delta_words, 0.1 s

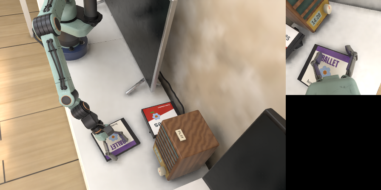R 14 818 374, 67 68 -31, -42 0 -91, 68. Camera 850, 9 80 60, 99 -12 0

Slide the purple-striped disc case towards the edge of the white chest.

R left 6 up 2 away 25 cw 7
